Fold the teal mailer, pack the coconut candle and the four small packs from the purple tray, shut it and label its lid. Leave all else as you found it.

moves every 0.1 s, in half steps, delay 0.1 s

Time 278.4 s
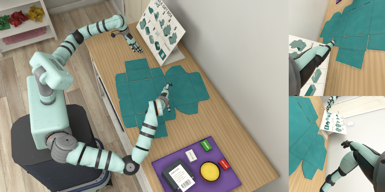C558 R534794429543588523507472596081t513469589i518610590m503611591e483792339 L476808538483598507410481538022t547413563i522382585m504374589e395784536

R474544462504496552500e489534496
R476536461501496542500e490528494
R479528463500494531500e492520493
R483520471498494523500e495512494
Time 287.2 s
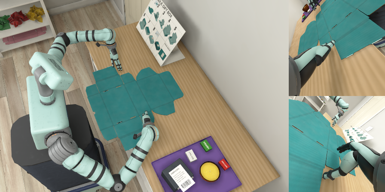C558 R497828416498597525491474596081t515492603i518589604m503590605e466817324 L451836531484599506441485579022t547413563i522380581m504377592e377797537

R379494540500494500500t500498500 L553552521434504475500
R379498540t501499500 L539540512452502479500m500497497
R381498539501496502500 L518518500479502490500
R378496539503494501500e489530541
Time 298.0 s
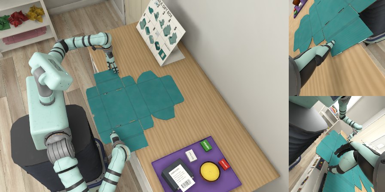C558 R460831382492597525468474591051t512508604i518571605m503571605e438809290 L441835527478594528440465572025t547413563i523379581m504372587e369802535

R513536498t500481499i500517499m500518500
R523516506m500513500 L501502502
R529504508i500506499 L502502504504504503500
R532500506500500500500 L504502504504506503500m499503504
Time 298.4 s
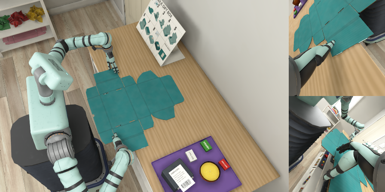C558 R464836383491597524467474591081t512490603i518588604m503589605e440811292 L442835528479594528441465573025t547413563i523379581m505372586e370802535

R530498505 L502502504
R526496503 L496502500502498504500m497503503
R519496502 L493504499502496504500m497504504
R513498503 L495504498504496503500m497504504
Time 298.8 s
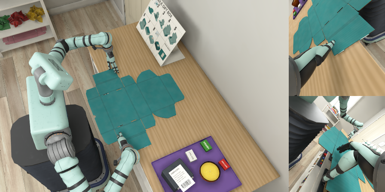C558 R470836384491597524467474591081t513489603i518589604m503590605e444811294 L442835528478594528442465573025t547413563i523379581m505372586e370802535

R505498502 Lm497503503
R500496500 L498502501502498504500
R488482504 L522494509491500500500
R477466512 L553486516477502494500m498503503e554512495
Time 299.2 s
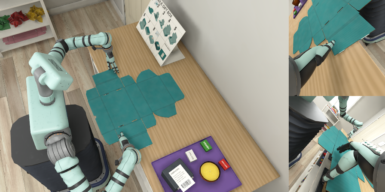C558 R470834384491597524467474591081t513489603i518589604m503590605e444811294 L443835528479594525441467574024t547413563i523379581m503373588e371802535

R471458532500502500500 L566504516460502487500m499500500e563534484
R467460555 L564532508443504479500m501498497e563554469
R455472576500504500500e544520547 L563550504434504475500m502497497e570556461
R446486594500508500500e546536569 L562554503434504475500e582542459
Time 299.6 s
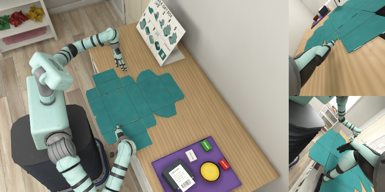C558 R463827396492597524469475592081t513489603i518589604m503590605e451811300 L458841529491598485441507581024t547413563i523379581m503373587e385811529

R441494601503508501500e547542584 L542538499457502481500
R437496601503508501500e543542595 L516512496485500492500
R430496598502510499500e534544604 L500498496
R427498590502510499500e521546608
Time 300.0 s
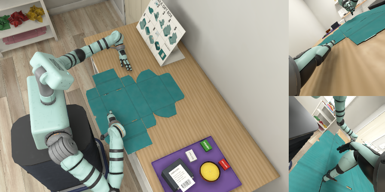C558 R450827418493597524475475594081t513489603i518589604m503590605e461819320 L464846529498594466443527578025t547413563i523379581m504371586e393814525

R434506578503508501500e504546597
R446518563503508501500e488544578
R468528538e476536541
R488536513e469530505
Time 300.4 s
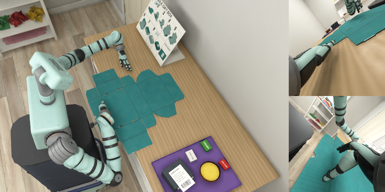C558 R440831432494597525480474595081t513489603i518589604m503590605e460828336 L464846529498594466443527578025t547413563i523379581m504371586e393815525

R497534499
R498526496
R498520496
R499520498
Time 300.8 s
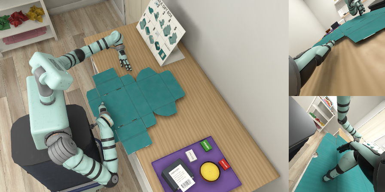C558 R439837432494597525480474595081t512489603i518589604m503590605e456832334 L464846529498594466443527578025t547413563i523379581m504371586e393814525

R499512498t501500500
R499504498
hold
hold
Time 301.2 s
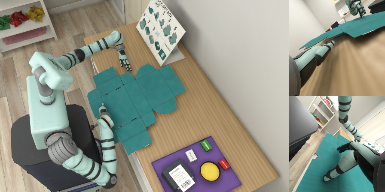C558 R439839432494597525480474595081t512489603i518589604m503590605e454832333 L464846529498594466443527578025t547413563i523379581m504371586e393815525

L505490479487498522500
L513486460473494545500
Rt502501500 L521486447470494551500
L526486440471494548500
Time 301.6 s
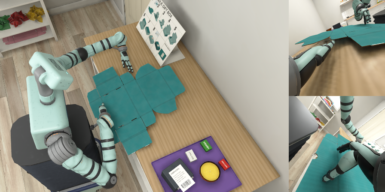C558 R439839432495597525480474595081t513489603i518589604m503590605e454832333 L466844521475584451435523572025t547413563i523379581m504371586e401810525

L529488436475496539500
L529490434479498529500
Rt500501500 L526494436485498519500
L520498441488498513500
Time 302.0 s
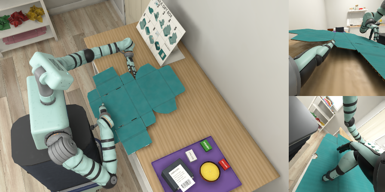C558 R439839432494597525480474595081t514490603i518589604m503590605e454832333 L472842507458567439428517568025t547413563i523379581m504371586e410810520

L516498447490500507500
Rt500502500 L512496456492500506500
L506496472
Rt499502500
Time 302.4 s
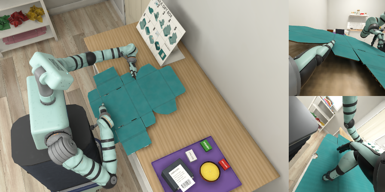C558 R439839432494597525480474595081t514491603i518589604m503590605e454833333 L475842498455561435427517567025t547413563i523379581m504371586e412812517

Rt499503501
Rt499504501
R499492498t499499501i500497501m500497500
R501470493t499502502i500495501m500495500 Lt499500499i499500500
R506448490499502498500t500505501i500493501m500493500
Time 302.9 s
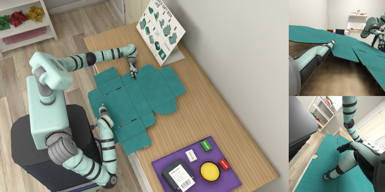C558 R439838432494597525480474595081t513492604i518588605m503588605e456831334 L475842498455561435427517566025t547413563i523379581m504371586e412812517

R527450500494510487500t500510501i500490500m500489500
R552464514487520475500t500512500i500489500m500488500e552460546 Lt501500500
R573476526481526467500t500510500i500489500m500488500e550458560 Lt500499501i501501500
R586486533478532460500t500510500i500489500m500488500e545456567
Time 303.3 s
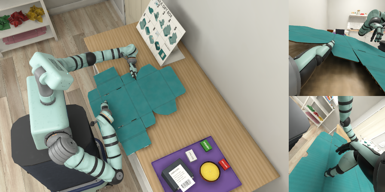C558 R449829433509598518488483598060t513503605i518575605m503576605e467822342 L475842497455561435427517566025t547413562i522379581m504371586e412812517

R587492535478534457500t500512500i500489500m500488500e536458572 Lt500500501i501500500
R579500532479532459500t500511500i500489500m500488500 L498496496499500498500t498499500i501501501
R550520520487520475500t500510500i500488500m500488500 L501496493500500496500t496498500
R521536505t500510500i500487500m500488500 L503496492500502491500i501500501
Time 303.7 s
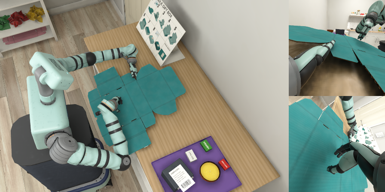C558 R468829440538592497508500600035t513515605i518562606m503562605e472816354 L475842497455561435427518566024t547413563i522381582m504371586e412813517

R504536498500500496500t500510500i500493500m500492500 L504498489501504488500t498499500i501500500
R498524496t500510500i500493500m500494500 L505498488501504488500i501499499
R498524496t500505500 L506498490501504488500t501501500i501499499
R499528498t500502499i500499500 L504496491499502489500t502501500i501497497
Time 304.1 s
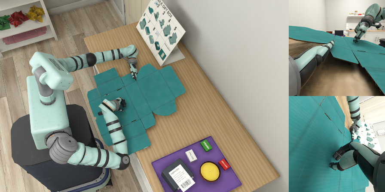C558 R469835441541591497509499600013t513526605i517551605m503552606e470819353 L476842496458565436431523568023t544412562i522382584m504371586e413813516

R500524496t500507498i500495499m500496499 L504494494499502494500t501501500
Rt500502500i501501501m500499500 L502494495t502501500i502498498
Rt500501500i501501501 Li503498497
Rm500501500
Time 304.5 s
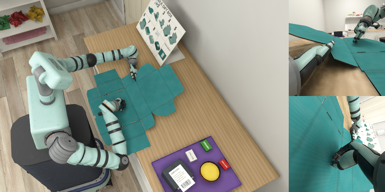C558 R469836441541591497509499600006t513530604i516548605m503549605e470820352 L477843495460566436432526569025t546413562i521380582m504371586e413814515

Ri501502501 Li504498497
R501518493496500502500i501502501 L496482497504506496500
L492458497513516489500
Ri502503501 L481440494520522481500
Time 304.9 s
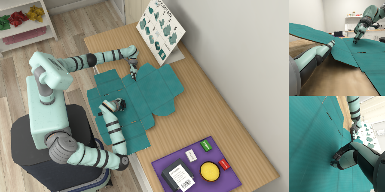C558 R469836441541591498509498600008t513529604i516549605m503550605e470820352 L476841495459568439435525571025t546413562i521380583m504371586e413812517

L467440488526518467500i504498496
L457450481530512453500i504498495
Ri503503502 L450464476529508443500i505498495e422542510
L448480472529508436500i505498495e420560488
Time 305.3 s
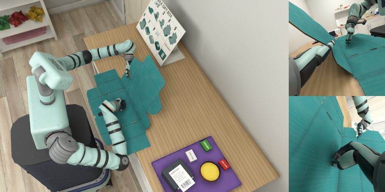C558 R469836441541591498509498600008t513529604i517550604m503550605e470820352 L470831494476588459450525583025t546413562i521380582m504371586e399816522

L446494473528510435500i505498495e421568472
Ri503503502 L467498483515508459500i505498495e453542479
L510494502493502513500i504498495e520484508
L544496516477498552500t502500500i504498494
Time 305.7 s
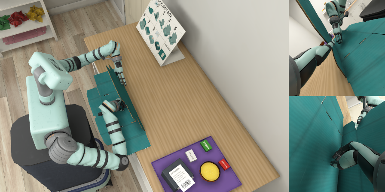C558 R469836441541591498510498600009t513529604i518550605m503550605e470820352 L462830491507596472463528588025t547413562i523379581m504371586e390823520

L553506521472496565500i503497493
L551518521473494563500t500499500i502497493
Ri502504501 L551530521474492555500i501498494
Ri502505501 L541530515482492540500i500499497
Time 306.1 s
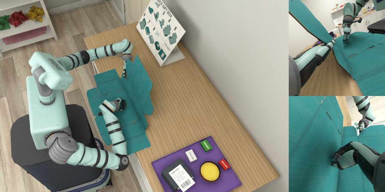C558 R469836441541591498510498600008t513529604i518549605m503550605e470820352 L472832495466582454447525581027t548413562i525376575m504371586e409811520

L521514505494494519500t501500500i499501500
L504500500500498504500t499500500i498501504
Li498502506
Ri502505502 Lt500500501i498502506
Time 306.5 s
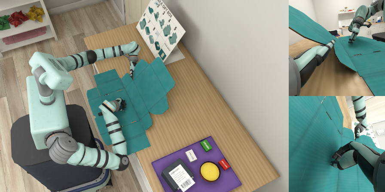C558 R469836441541591498510498600008t513529604i518550605m503550605e470820352 L476835496457574448442522578027t548413562i524376575m504371586e414809518

R499518494495496507500 L488498513503500496500t499500500
R500518496494492514500 L463498543505502488500i499502504
R500518496495488521500 L450498561510502479500
R500518496496486522500 L451502563512502471500
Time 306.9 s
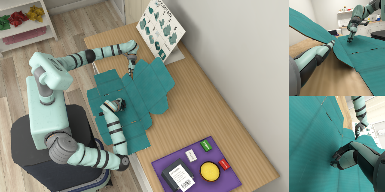C558 R469836441533594499505500600009t513529604i518550605m503550605e471818351 L470836505464579451444523580026t546413562i522378580m504371586e406809523

R500518496496486522500i503505502 L463510552517502462500i501501501e447524511
R499518494496486522500 L479522535521500449500
R499518494496486522500 L488526521525500443500i501501500
R499518494496488522500 L488518513524500445500
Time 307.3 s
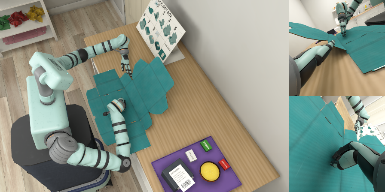C558 R470836441520598500496500600008t513529604i518549605m503550605e473815348 L466840514491592462453529583025t547413562i522381583m504371586e393818523

R497518495496486522500i502506502 L479500504518500460500i501500499
R499518494496486522500i502507502 L467470488508500480500i501498497
R500516496496486522500 L462452470i501497496
R500516496496486522500i502508502 L468450454i501496494
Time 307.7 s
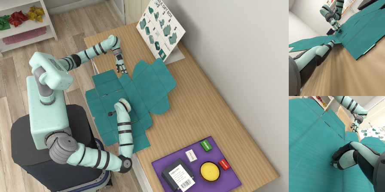C558 R470836441503600500486500599008t513529604i518549605m503550605e474813348 L461838514515595473460531586023t547413562i522383586m504371586e382822522

R500516496497490517500i501508502 L480456443i501496494e486504498
R498516496497494508500t499499501 L494466434i501496493
L511472432504502504500i500497496
Rt498498501m500501501 L530472436521500512500i500500499m501498498
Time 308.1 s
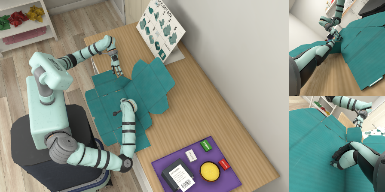C558 R470837441493600499480500598007t514530604i518549605m503550604e475812349 L458830501514595474459530586024t547413562i523381583m503372587e381823522

L546476444533500517500
Ri500508501 L554488455537502520500m501498498e587456508
Rt498497500 L553500467536500518500i500500499
Rt498496501m500501502 L546508477532500515500i500497496
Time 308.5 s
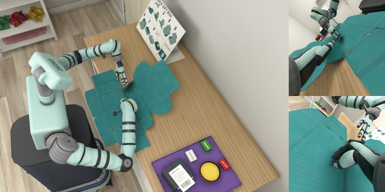C558 R470837441493600499480500598008t513530604i518551605m503550605e475812349 L467827491501600498458502591024t547413562i522383586m504370585e398814524

L534510487525500510500m499502501
Rt498496501i500505502
Rt498496501m500502502 Lm499501500
L500498500500500500500m499499498
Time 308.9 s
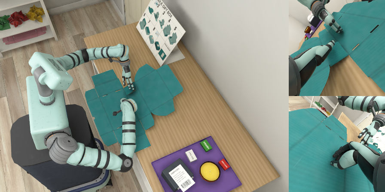C558 R469836441493600499480500598009t513529604i518553606m503549605e475812349 L473828489495599512458487590024t547413562i522382585m504372586e404810523

Rt498496501i500503501m500503502 Lm499500500
Ri500503501
Ri500502501m501504502 Lm499500500
R500516496498500501500 Lm499500500
Rt498495500m501505502
Ri501501500m500505502 L502502499
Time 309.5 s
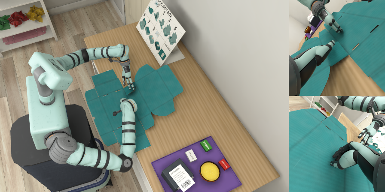C558 R469836441493600500480499598009t513529605i518552606m504549605e475813349 L473828489495599512458487590024t547413562i522382585m504371585e404810523

hold
Rm500506502 L502500499
Ri500500499m499506502
Rt499498501 Lm499500501
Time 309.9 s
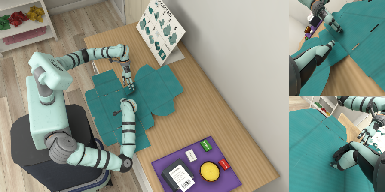C558 R469836441493600500480499598011t512527604i518552606m504549605e475813349 L473829489495599512458487590024t547413562i522382584m504371585e404811523

Ri500499500 L499498498
R501516497t500498501i500498500 L476486510488498495500
R505516502 L447474524473496487500
R509516504t500498501i500498500m499505503 L425472529467496483500m501500500e404532514
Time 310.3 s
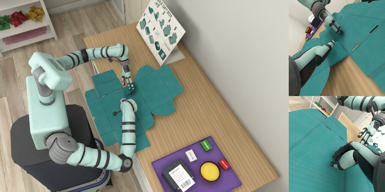C558 R470836441493600499480499598011t512528604i518552606m504550605e475812349 L469827490498600506457494590024t547413562i522382584m503371585e396812525

R510516506 L412478526467494483500m501500500e393536505
R510516506i500499500 L405488516470494486500e386536495
R512516505t496501500 L401496507474496488500e382534483
R512518505m500506503 L403510490475500490500e389540466
